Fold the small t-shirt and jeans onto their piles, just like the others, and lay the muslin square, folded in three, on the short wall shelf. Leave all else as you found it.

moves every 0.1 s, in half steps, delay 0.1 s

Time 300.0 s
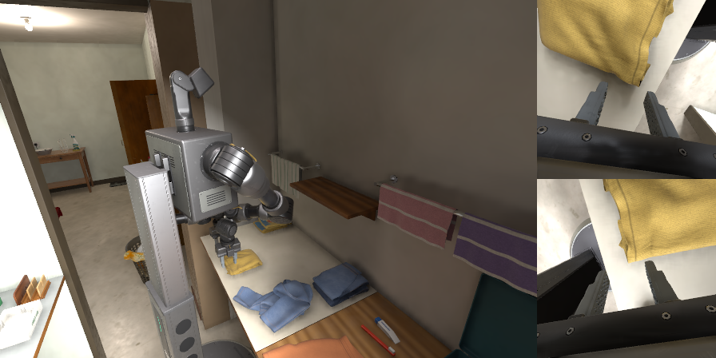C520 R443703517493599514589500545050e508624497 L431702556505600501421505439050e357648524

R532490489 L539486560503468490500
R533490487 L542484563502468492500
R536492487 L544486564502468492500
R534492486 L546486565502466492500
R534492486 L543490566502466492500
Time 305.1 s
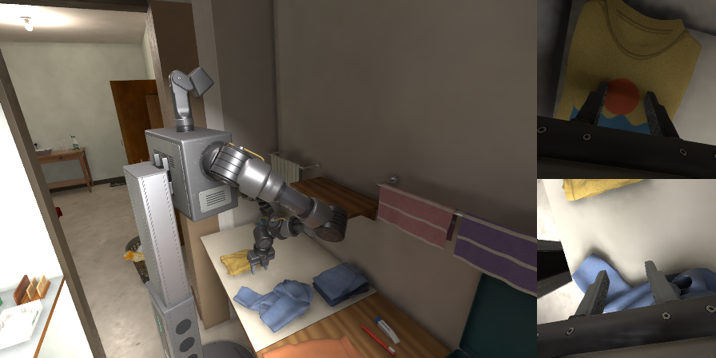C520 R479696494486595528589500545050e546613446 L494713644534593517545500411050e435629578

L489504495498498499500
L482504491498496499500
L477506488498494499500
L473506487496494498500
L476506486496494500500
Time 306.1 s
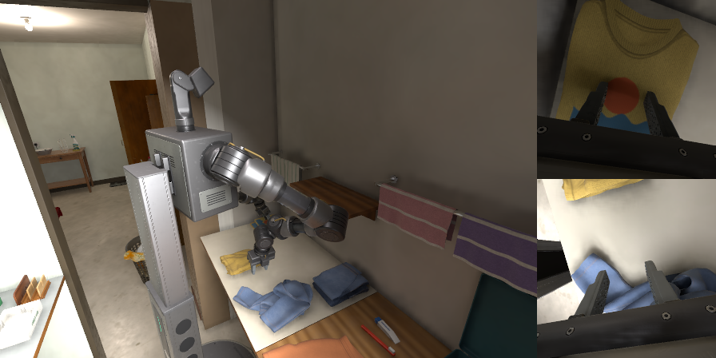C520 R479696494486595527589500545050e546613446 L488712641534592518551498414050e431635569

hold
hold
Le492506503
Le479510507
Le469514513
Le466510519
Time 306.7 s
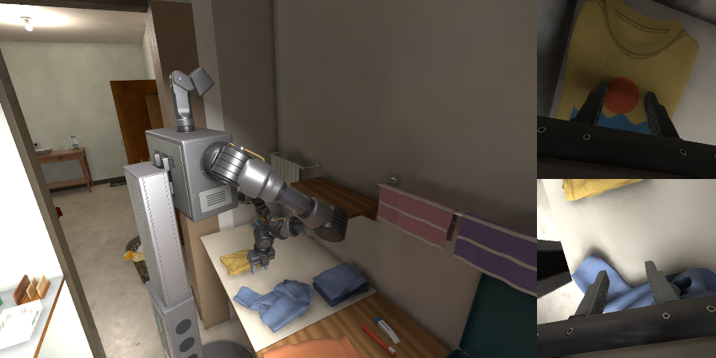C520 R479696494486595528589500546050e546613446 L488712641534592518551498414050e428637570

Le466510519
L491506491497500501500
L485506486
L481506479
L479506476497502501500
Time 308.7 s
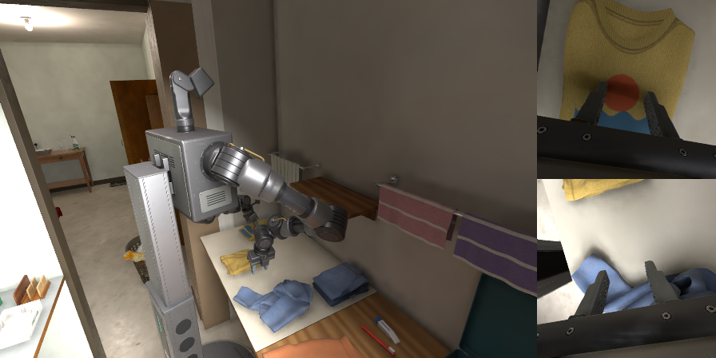C520 R479696495486595527589500545050e546613446 L470712622534592518547500412050e408650548

hold
L496492496496494500504
L492480494491486500510
L493470492488480501500
L495470493488478501504
L495476493489474499500
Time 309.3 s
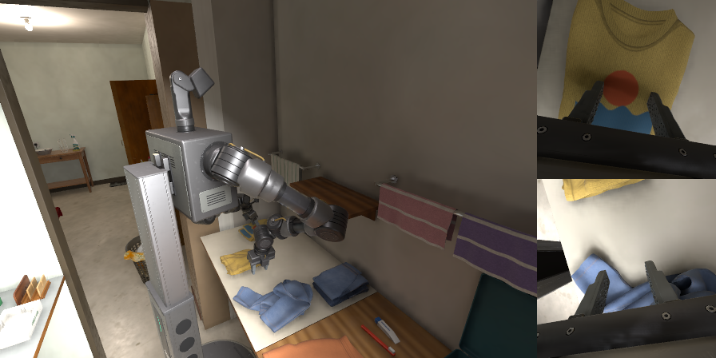C520 R479696495486595527589500545050e546613446 L469709621532593516555495417064e409650547

L494484495491474500505
L493490496491472500500
L493492496489472499505
L491492496488468496500
L494492495488468496504
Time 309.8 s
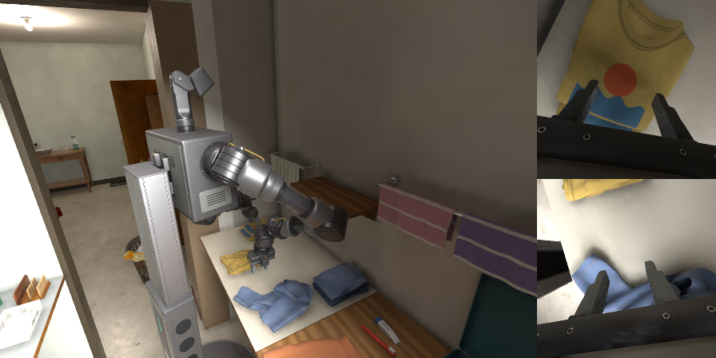C520 R479696495486595527589500546050e546613446 L467705619529594515573488432074e410649545

L492492494489466499500
L494492495489466499505
L491494496489464499500
L492496494488464496504
L492496494490464497500
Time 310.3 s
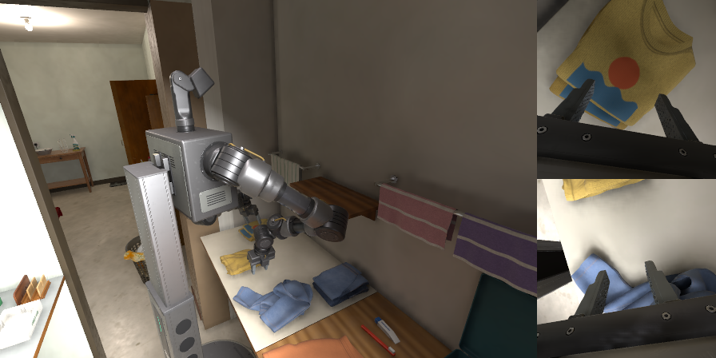C520 R479696495486595527589500545050e546613446 L465704618527595514589481458087e410649544

L493494492490464497505
L492494494489462499500
L492496494487464498503
L493496496488464496500
L493496496490466497504
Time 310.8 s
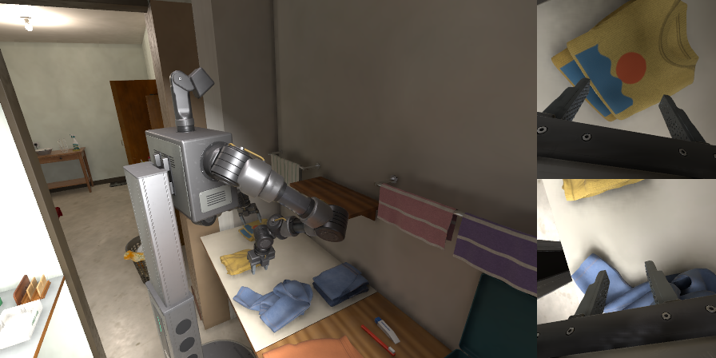C520 R479696495486595527589500545050e546613446 L463702616525596513597476493095e410649544

L494496495490466497500
L494498495492470498503
L496498496492470498500
L495498497492472498500
L495496497492474498500
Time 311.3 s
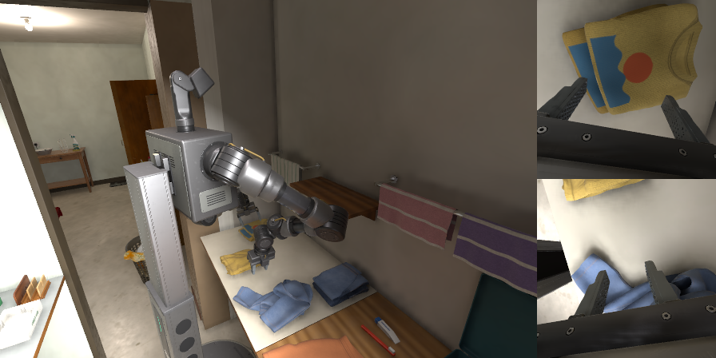C520 R479696495486595527589500545050e546613446 L462702615523596513595475518102e410649544

L495496497492476498505
L496498498494480499500
L496498498494482499500
L496498498496486500500
L496498498496488500500
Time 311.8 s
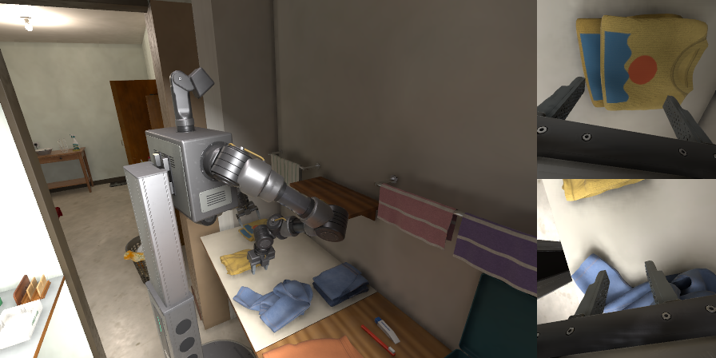C520 R479696495486595527589500545050e546613446 L461701615522597511590475537107e410649545

L498500499498492499500
hold
hold
hold
L497506501504498502500
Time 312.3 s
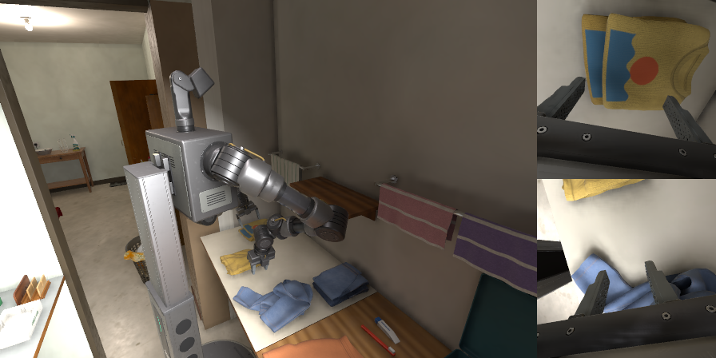C520 R479696495486595527589500545050e546613446 L461701614522597511588475541107e410649545

L493514501507494504500
L491524500509488504500
L488528501511484505500
L488530501513484506500
L487532498513486506500
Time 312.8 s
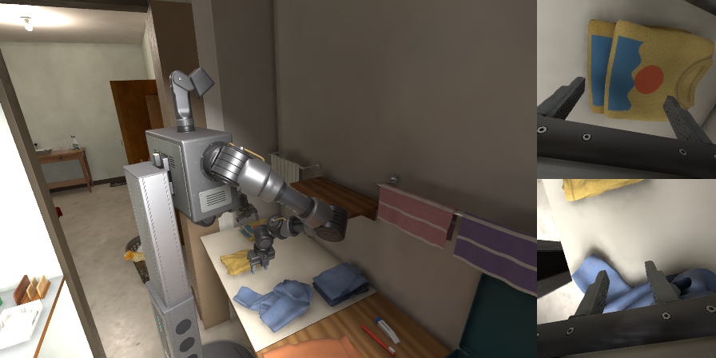C520 R479696495486595527589500545050e546613446 L458706615517596520584475547107e409650542

L492530498509490504500
L495528497506492505500
L497524501e496500498
L500524500e495500502
L501522503e494500504
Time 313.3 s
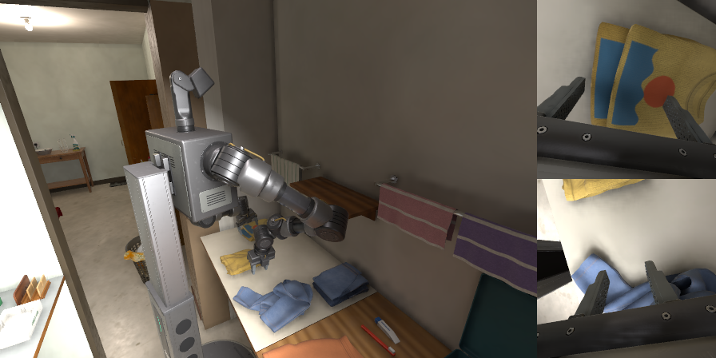C520 R479696495486595527589500546050e546613446 L457713615512596526582476551107e409650540

L504520502e497500505
L503514504e496502507
L501512503500500500497e495502506
hold
L497508501500500500490
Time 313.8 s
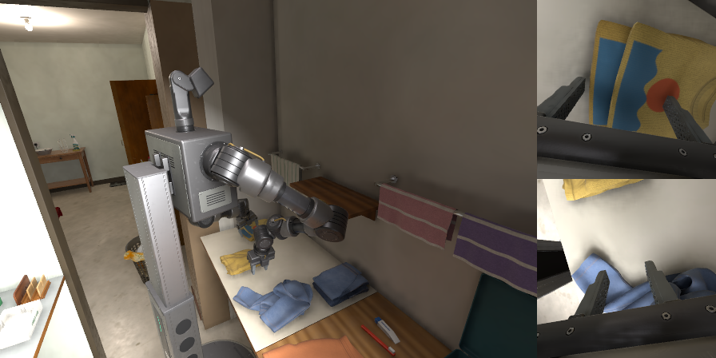C520 R479696494486595528589500546050e546613446 L458716615513596526582475551104e408650541

L495506497501498498500
L491504496502498496491
L491504496502500496500
L493504496502500496492e487504487
L493504496503500495500e479504487
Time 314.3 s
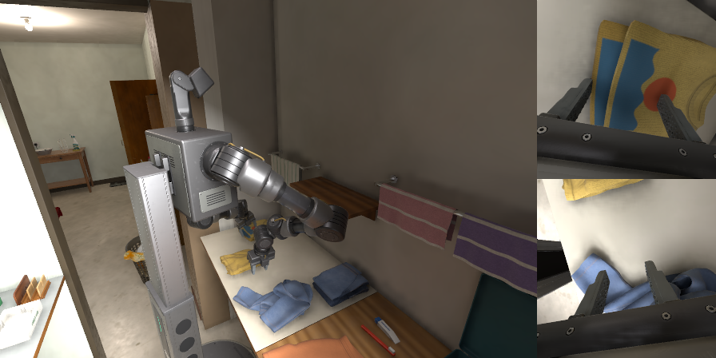C520 R479696494486595527589500545050e546613446 L457716614516594528581471551081e407650537

L493506496503500495495e479504487
L493506496502500496500e483502489
L495506497502500496500e485504495
hold
hold
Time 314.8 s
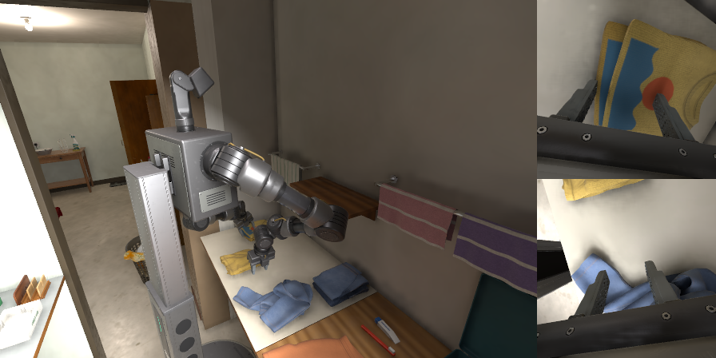C520 R479696495486595527589500545050e546613446 L456716614521593531580466550077e403651535

hold
L496498500499500502504
L496490500497500501500
L497480501497502501500
L502472501496502500500
L501472498495502502500
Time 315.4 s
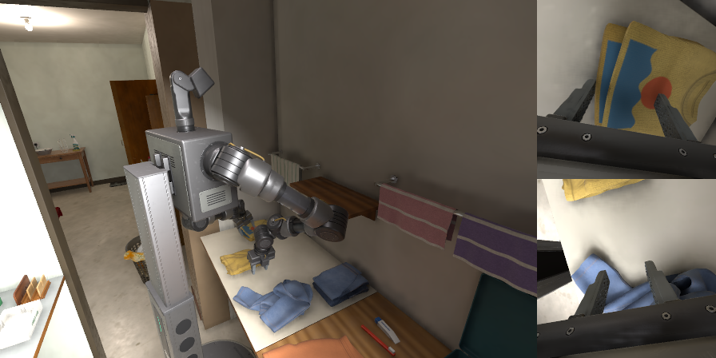C520 R479696495486595527589500546050e546613446 L455712614520594528580468550081e402651535

L501472498495502502500
L500476491494502504500
L504476484492502503503
L507478468490502506500
L512478457488504510495
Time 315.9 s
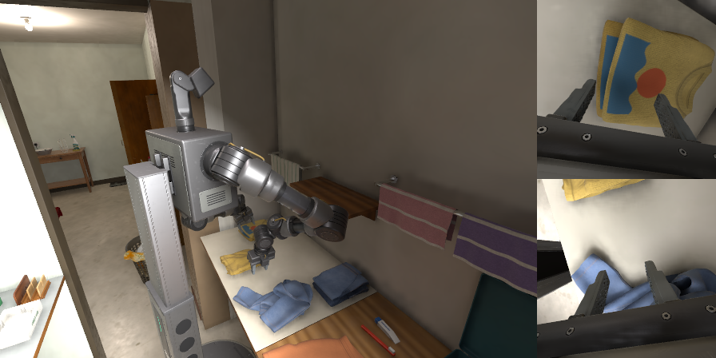C520 R479696495486595527589500546050e546613446 L456707611518596523582472551083e399652539

L514480445485506513500
L515480438485506513489
L515482434485506513500
L516486432484504514497
L518488433484504514500
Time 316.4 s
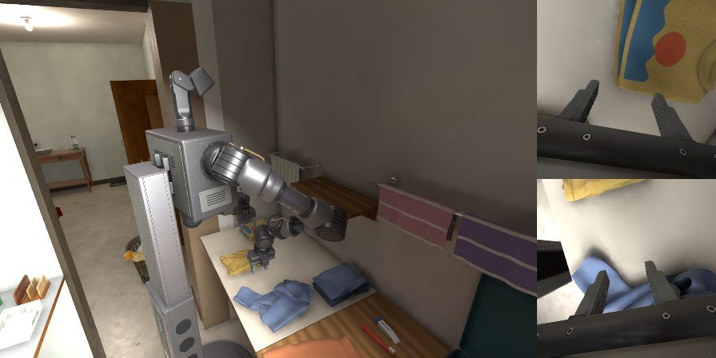C520 R479696495486595527589500545050e546613446 L460702596509599511586487549070e393652552

L517492435486504515500
L516494436488504514500
L513498437489502513495
L512502432489502513500
L512506428489502513497
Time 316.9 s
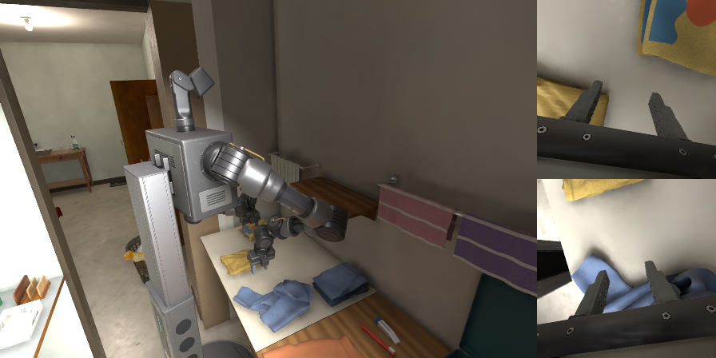C520 R479696495486595527589500545050e546613446 L463701580497600501588502548065e395650558

L512508426490502515500
L512510426490502515497
L512512430491502513500
L515512434490502511500
L513512442490500511500
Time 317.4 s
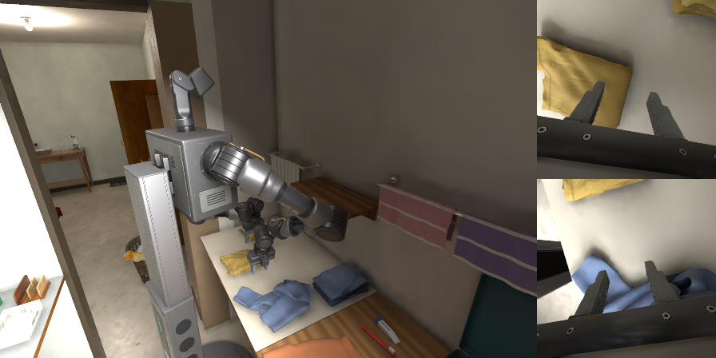C520 R479696495486595527589500545050e546613446 L466704563485599494588516545059e402650554

L511510447493500510496
L506508456494500508500
L505506467496502504500
L502504483496502503500
hold
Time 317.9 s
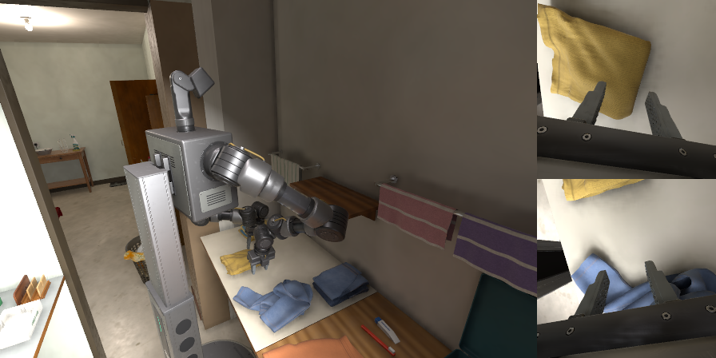C520 R479696495486595527589500546050e546613446 L468706553479597489587523544055e407650549

L498500499
hold
hold
L500504500
L500510500499500502500
L500518500498500504500
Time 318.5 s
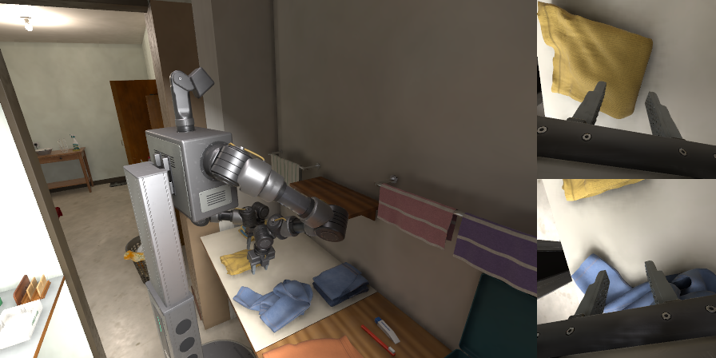C520 R479696495486595527589500545050e546613446 L468707553479597489587524543055e407650549

L500522500498500504503
L500524500498500504500
L499524497498500504500
L498522499499500502496
L498522499
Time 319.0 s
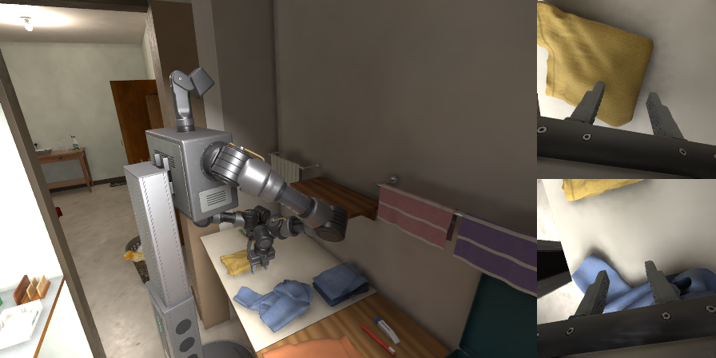C520 R479696495486595527589500545050e546613446 L468712552476596487586528543057e410649545

L499522502
L499520502
L500520500
L501520498
L499518497
